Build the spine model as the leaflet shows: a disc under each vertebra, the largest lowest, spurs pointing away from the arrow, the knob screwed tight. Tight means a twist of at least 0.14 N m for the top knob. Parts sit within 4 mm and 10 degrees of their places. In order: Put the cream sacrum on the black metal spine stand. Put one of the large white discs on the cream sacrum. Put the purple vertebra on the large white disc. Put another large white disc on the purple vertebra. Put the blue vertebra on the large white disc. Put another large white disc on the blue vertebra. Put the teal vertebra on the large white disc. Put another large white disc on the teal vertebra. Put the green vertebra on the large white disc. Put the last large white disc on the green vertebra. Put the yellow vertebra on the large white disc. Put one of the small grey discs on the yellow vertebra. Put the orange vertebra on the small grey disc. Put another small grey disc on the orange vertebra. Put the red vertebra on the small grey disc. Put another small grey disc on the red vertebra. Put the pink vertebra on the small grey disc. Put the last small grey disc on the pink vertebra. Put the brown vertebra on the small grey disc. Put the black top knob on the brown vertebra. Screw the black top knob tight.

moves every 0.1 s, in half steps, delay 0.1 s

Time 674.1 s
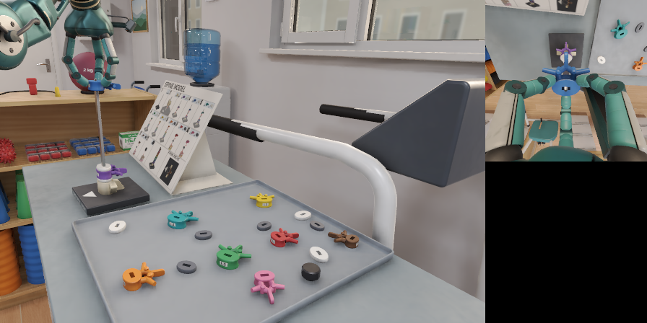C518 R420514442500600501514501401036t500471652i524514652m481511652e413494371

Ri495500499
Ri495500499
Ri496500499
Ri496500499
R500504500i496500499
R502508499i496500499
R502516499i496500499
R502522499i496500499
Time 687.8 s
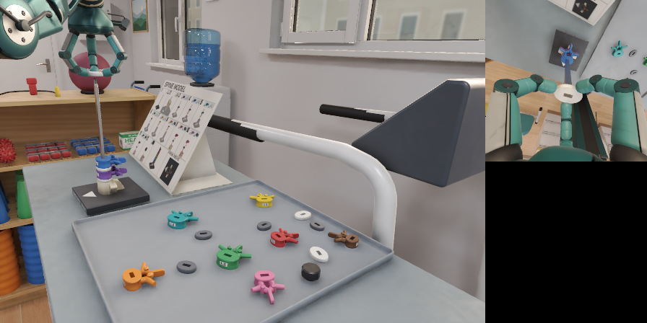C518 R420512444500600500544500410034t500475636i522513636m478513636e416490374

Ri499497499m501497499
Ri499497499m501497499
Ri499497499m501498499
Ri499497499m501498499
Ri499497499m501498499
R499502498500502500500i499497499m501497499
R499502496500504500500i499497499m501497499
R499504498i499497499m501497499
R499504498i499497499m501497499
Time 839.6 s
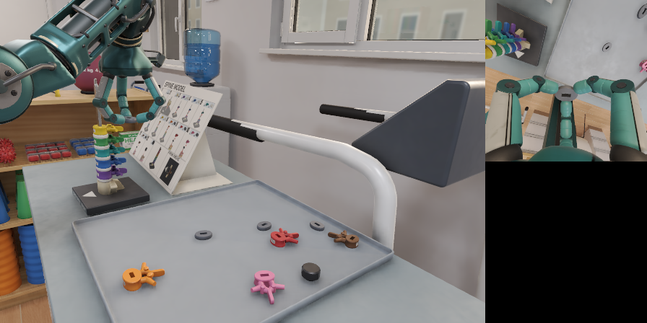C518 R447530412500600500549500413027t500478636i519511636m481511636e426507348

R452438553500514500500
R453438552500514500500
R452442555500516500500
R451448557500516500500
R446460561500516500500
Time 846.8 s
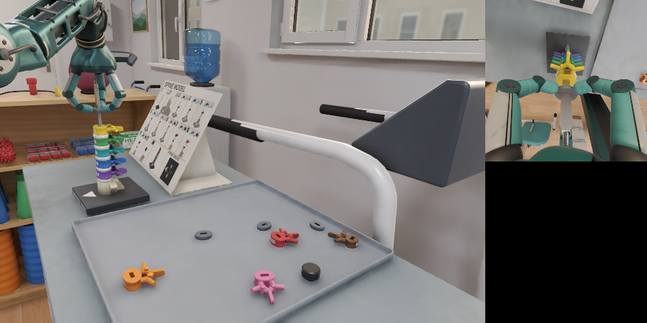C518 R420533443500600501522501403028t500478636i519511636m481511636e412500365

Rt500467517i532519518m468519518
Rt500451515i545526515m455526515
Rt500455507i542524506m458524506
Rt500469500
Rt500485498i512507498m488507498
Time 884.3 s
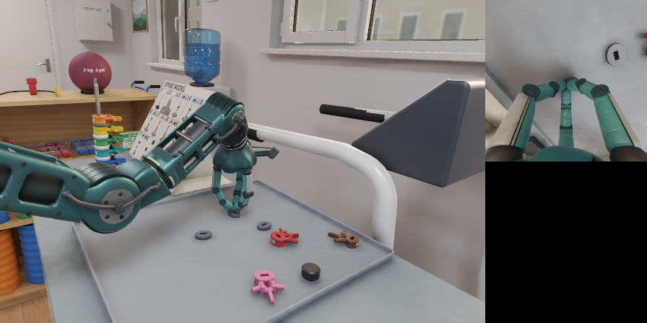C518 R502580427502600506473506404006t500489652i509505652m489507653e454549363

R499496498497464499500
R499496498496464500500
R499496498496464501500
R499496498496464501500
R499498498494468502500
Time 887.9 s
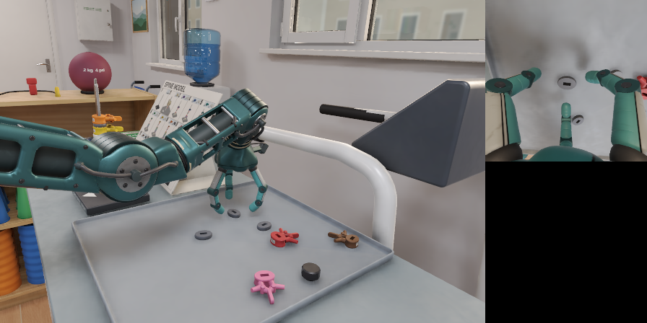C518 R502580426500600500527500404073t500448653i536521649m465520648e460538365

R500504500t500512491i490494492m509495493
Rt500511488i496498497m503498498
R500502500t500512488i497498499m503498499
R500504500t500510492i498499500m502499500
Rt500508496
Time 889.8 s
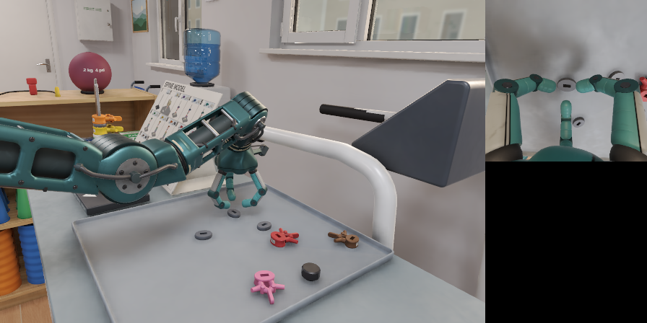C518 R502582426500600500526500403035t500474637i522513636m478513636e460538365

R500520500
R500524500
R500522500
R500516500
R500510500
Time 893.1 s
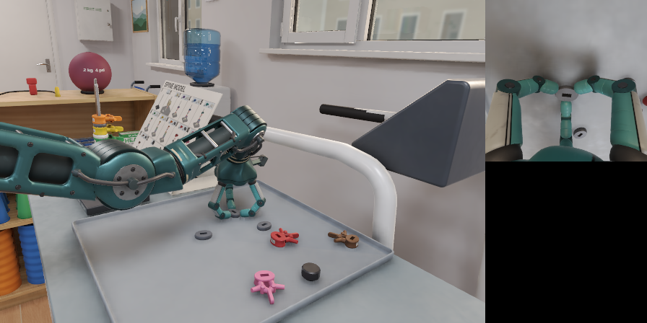C518 R502588426500600500526500403028t500478636i520511636m481511636e459541364

R500474500e501472502
R500466500e500466500
R500456500499500498500e500458500
R500452500e501454502
R500444500e501452502
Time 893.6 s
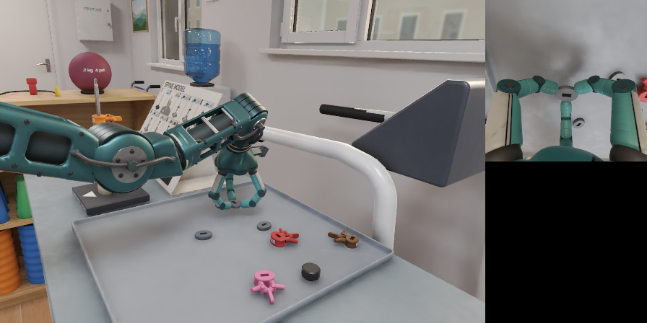C518 R502582426500600500526500403028t500478636i520511636m481511636e459533364

R500446500e503452501
R500450500e502454499
R500456500m502498499e500456500
R500456500m502498499e500456500
R500456500m502498499e500456500
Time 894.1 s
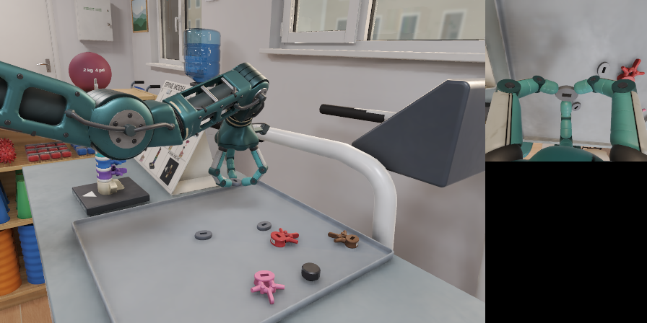C518 R502567426500600500526499403028t500478636i520511636m481511636e459521364

R500458500m502498499e500456500
R500458500m502498499e500456500
R500456500i499498499m502498499e500456500
R500456500i499498499m502498499e500456500
R500456500i499498499m502498499e500456500
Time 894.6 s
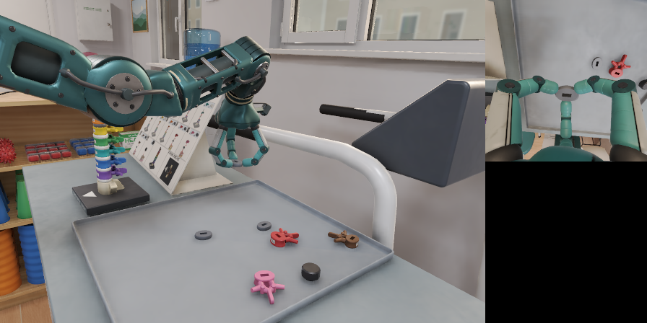C518 R502556426500600500526499403028t500478636i520511636m481511636e459509364

R500454500i499498499m502498499e500456500
R500458500i499498499m502498499e500458500
R500460500i499498499m502498499e500458500
R500458500i499498499m502498499e500458500
R499460498i499498499m502498499e500458500
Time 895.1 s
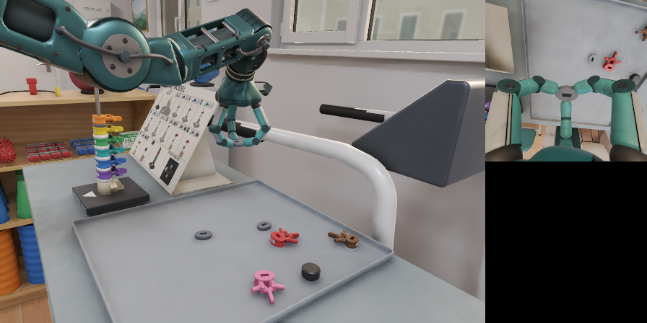C518 R502544426500600500526499403028t500478636i520511636m481511636e459497364

R500456500i499498499m502498499e500456500
R500456500m502498499e500456500
R500456500m502498499e500456500
R499456498m502498499e500456500
R500454500i499498500m502498499e500454500
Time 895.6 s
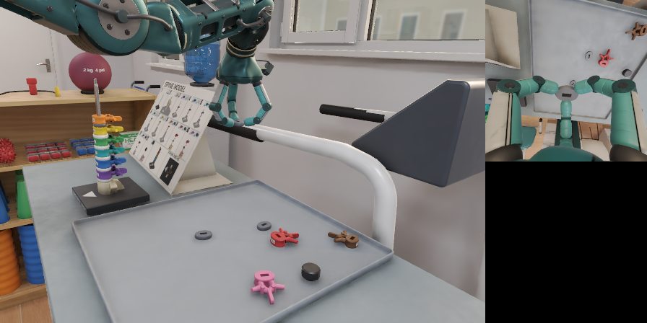C518 R502533426500600500526499403028t500478636i520511636m481511636e459486364

R500454500i499498500m502498499e500454500
R500456500i499498500m502498499e500454500
R500458500i499498499m501498499e500454500
R500466500i499498499m501498499e500456500
R500476500i499498499m501498499e500468500
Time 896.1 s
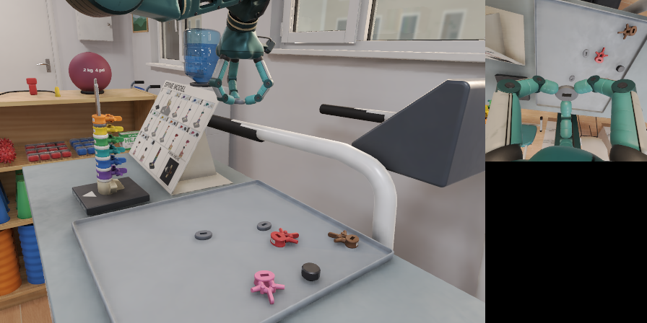C518 R502521426500600500526499403028t500478636i520511636m481511636e459474364

R500484500i499498499m502498499e500482500
Ri499498499m502498499
R500496500i499498499m502498499
Ri499498499m501498499
Ri499498499m501498499
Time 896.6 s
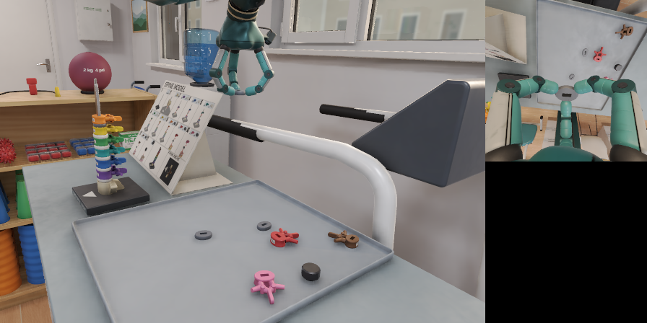C518 R502517426500600500526499403028t500478636i520511636m481511636e459469364

Ri499498499m501498499
Ri499498499m501498499
R492496501i499498499m502498499
R481494505i499498499m502498499
R459490509i499498499m502498499
R437486513i499498499m501498499
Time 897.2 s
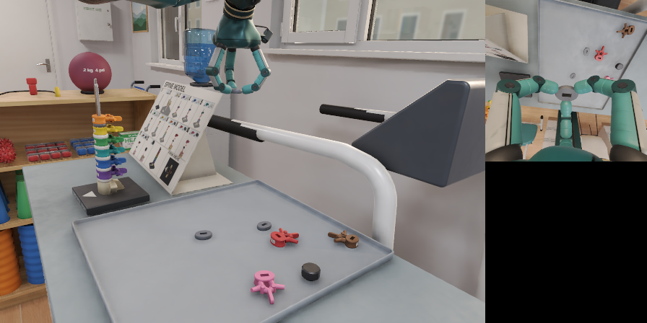C518 R499517426500600500526500403028t500478636i520511636m481511636e458471364

R418482516500502500500i499498499m501498499
R405482519i499498499m501498499
R401482521i499498499m501498499
R401482521i499498499m501498499
R402484522501502502500i499498499m501498499
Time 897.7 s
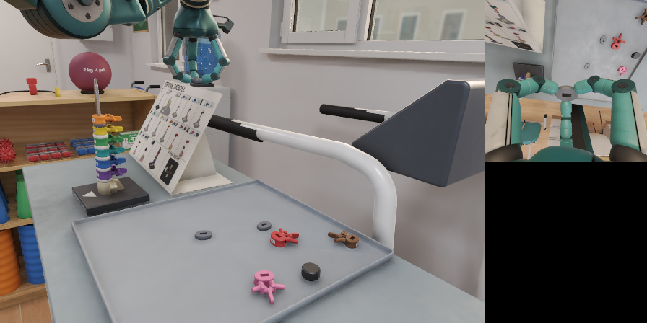C518 R476512431501600500525500403028t500478636i520511636m481511636e446482366

R403488522i499498499m501498499
R403490520i499498499m501498499
R400492519i499498499m501498499
R401494521i499498499m501498499
R403496522i499498499m501498499
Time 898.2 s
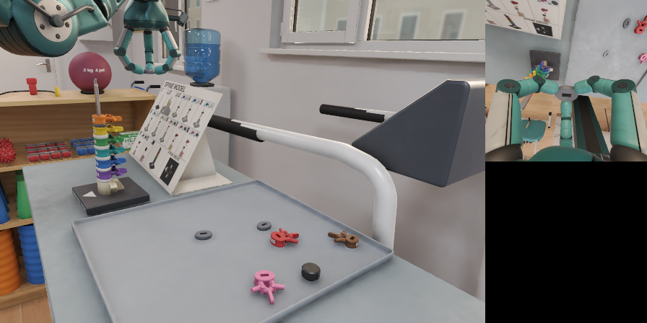C518 R453509436500600501524500403028t500478636i520511636m481511636e432489370

R405498521500502500500i499498499m501498499
R405502521i499498499m501498499
R413506518i499498499m501498499
R424512514i499498499m501498499
R446516510i499498499m501498499
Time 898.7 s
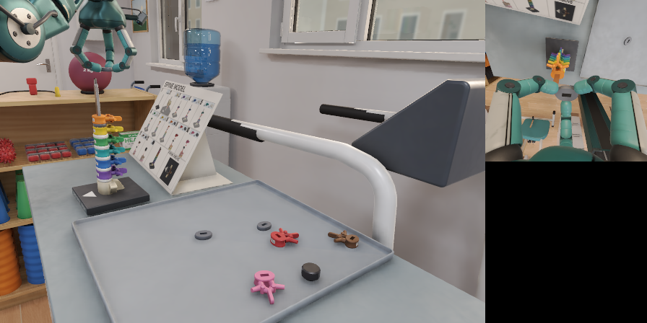C518 R426510442501600501523500403028t500478636i519511636m481511636e418491373

R470516505i499498499m501498499
R488508502i499498499m501498499
R498502501i499498499m501498499
Ri499498499m501498499
R500500500i499498499m501498499
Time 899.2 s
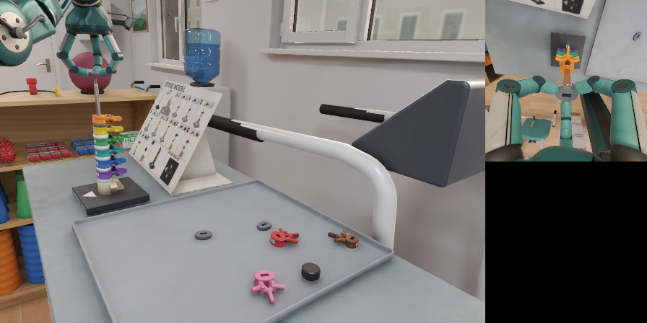C518 R420512443500600500523500403028t500478636i519511636m481511636e414493373

Ri499498499m501498499
Ri499498499m501498499
Ri499498499m501498499
Ri499498499m501498499
Ri499498499m501498499
Ri499498499m501498499
Ri499498499m501498499
R502500499500502500500i499498499m501498499
R501502497i499498499m501498499
R501504497i499498499m501498499
R502504499i499498499m501498499
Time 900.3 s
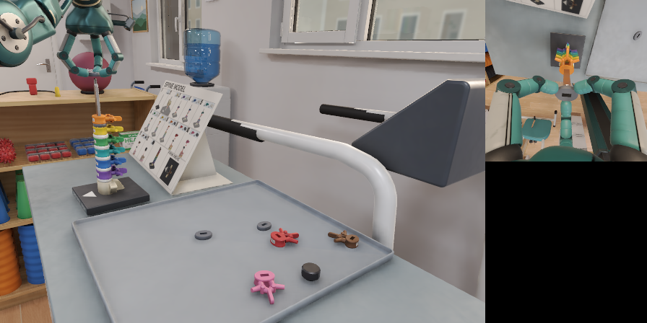C518 R420513443500600501522500403028t500478636i519511636m481511636e414493372

R500504500i499498499m501498499
R500504500i499498499m501498499
R500504500i499498499m501498499
R500504500i499498499m501498499
R500504500i499498499m501498499
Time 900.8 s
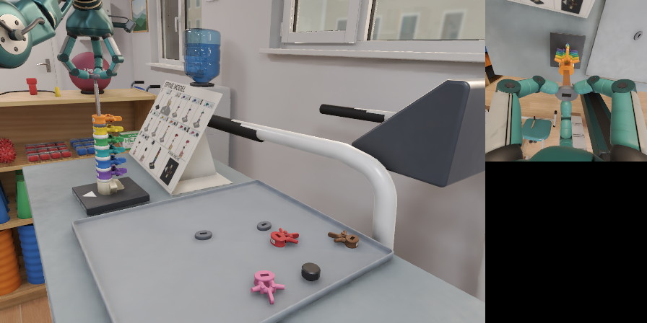C518 R420514443500600501522500403028t500478636i519511636m481511636e414493372

R500504500i499498499m501498499
R500504500i499498499m501498499
R500506500i500498499m501498499
R500506500i500498499m501498499
R500506500i499498499m501498499
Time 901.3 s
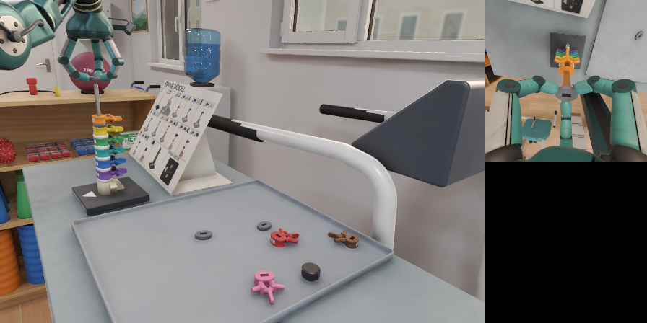C518 R420515443500600501522500403028t500478636i520511636m481511636e414494371

R500504500i499498499m501498498
R500504500i499498499m501498498
R500504500i499498499m501498499
R500504500i499498499m501498499
R500504500i499498500m501498500
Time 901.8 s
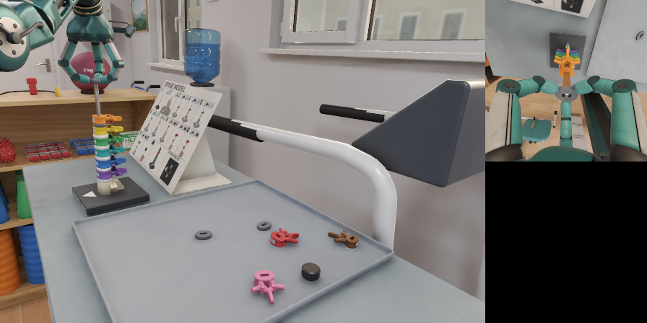C518 R420516443500600501522500403028t500478636i520511635m481511635e413494371

Ri499498500m501498500
Ri499498500m501498500
Ri499498499m501498499
Ri499498499m501498499
Ri499498499m501498499
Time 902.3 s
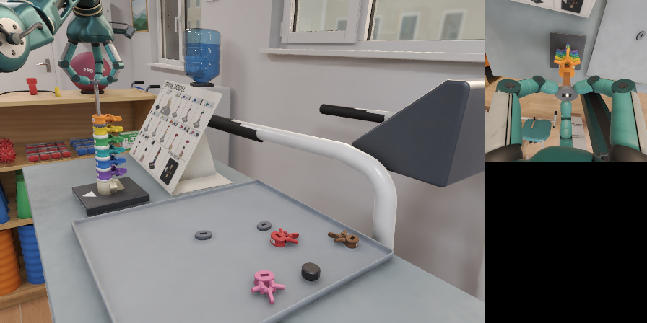C518 R420517443500600501522500403028t500478636i520511636m481511636e413494371

Ri499498499m501498499
Ri499498499m501498499
Ri499498499m501498499
R502502499i499498499m501498499
R502504499i499498499m501498499
R502508499i499498499m501498499
R500508500i499498499m501498499
R500508500i499498499m501498499
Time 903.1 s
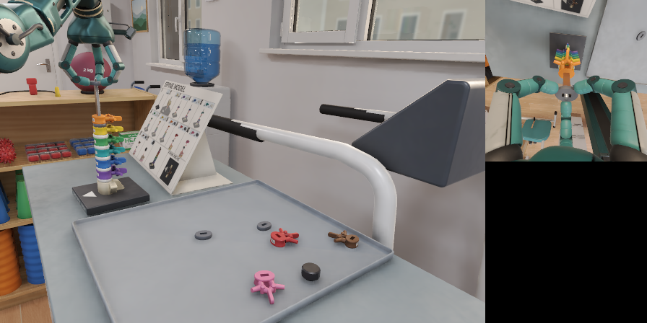C518 R420518443500600501522501403028t500478636i519511636m481511636e413495370

R500508500i499498499m501498499
R500508500i499498499m501498499
R500508500i499498499m501498499
R500506500i499498499m501498499
R500506500i499498499m501498499
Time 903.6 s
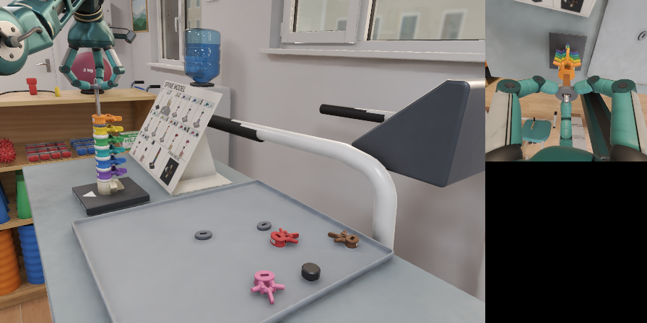C518 R420520443500600500522500403028t500478636i519511636m481511636e413496370

R500504500i499498499m501498499
Ri500498499m501498499
Ri500498499m501498499
Ri499498499m501498499
Ri499498499m501498499
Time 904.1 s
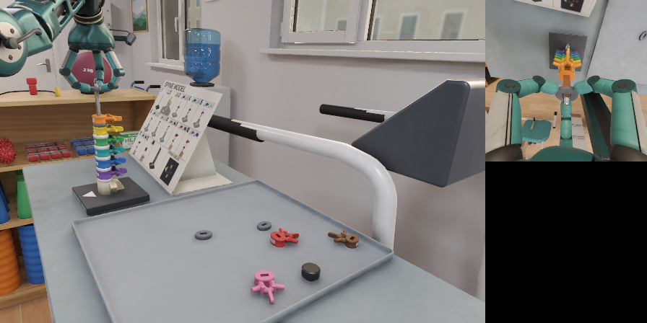C518 R420521443500600501522500403028t500478636i520511635m481511636e413496369

R502504499i499498499m501498499
R502508499i499498499m501498499
R500516500i499498500m501498500
R499524498i499498500m501498500
R500530500i499498500m501498500
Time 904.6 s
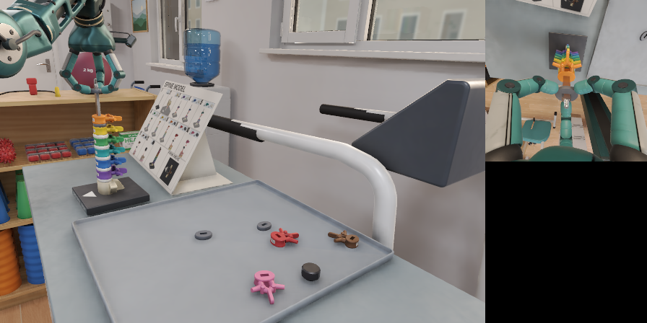C518 R420522443500600501522500403028t500478636i520511635m481511636e413496369

R500530500i499498499m501498499
R500528500i499498499m501498499
R500526500i499498499m501498499
R500522500i500498499m501498499
R500514500i500498499m501498499
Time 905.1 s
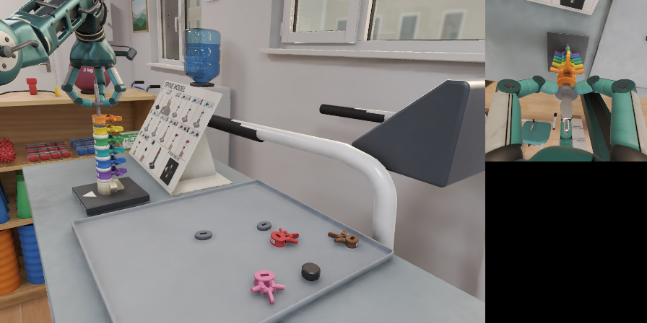C518 R420530443500600500522500403028t500478636i519511636m481511636e413499366

R500506500i500498499m501498499
Ri499498499m501498499
Ri499498500m501498499
Ri499498500m501498499
Ri500498500m501498499
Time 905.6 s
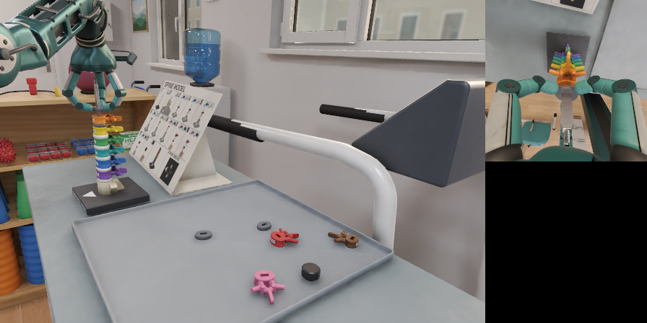C518 R420532443500600501522500403028t500478636i520511636m481511636e412499366

Rt500496504i504501504m497501504
Rt500479514i520510515m481510515
Rt500455518i540522518m460523518
Rt500447512i547527512m452528512
Rt500463503i535520502
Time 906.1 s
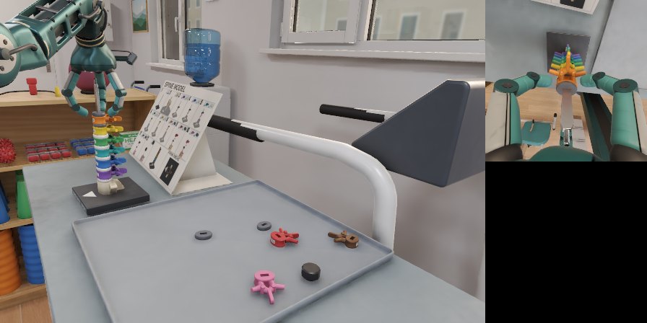C518 R420532443500600501522500403068t500458650i537521650m464521650e412499366

Rt500482499
Rt500491499i507504498m493504498
Rt500495499
Rt500497499
R502500499
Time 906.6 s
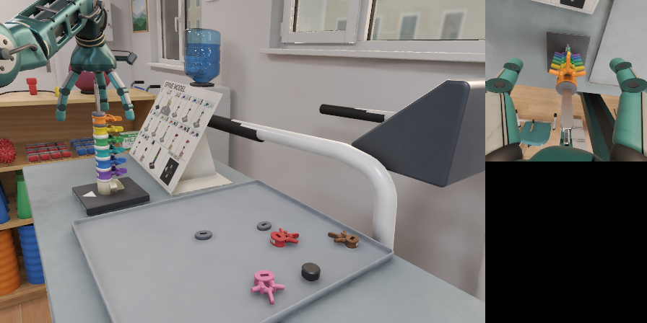C518 R420532443500600501522500403148t500416653i572542653m428542653e412499366

R507496497
R517488494
R536476488
R554468484
R572468477
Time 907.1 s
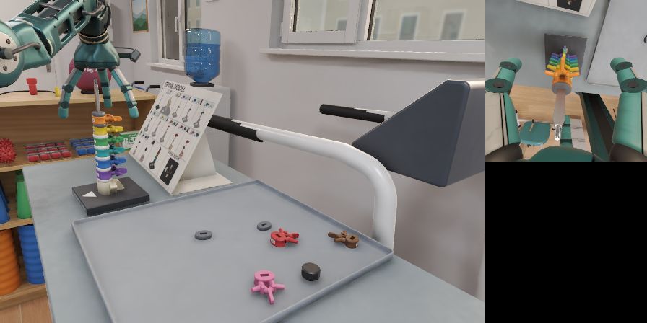C518 R424529442500600501522501403148t500416652i573542652m427542653e414499366

R582474473
R557484481
R522494491
hold
hold
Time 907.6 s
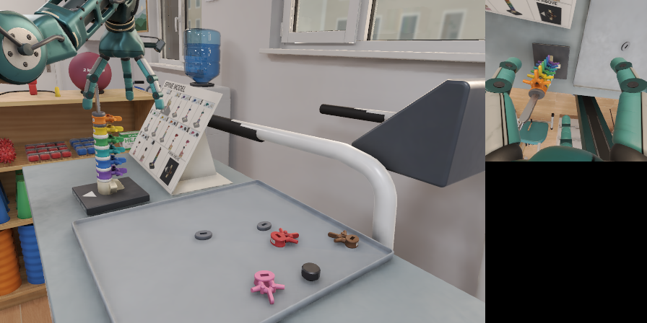C518 R439524437500600501522501403148t500416652i573542652m427542653e422498365

hold
hold
R541498484500502500500t500506500i496498500m504498500
R579498470500504500500t500511500i491495500m509495500
R594502460500504500500t500512500i490494500m510494500
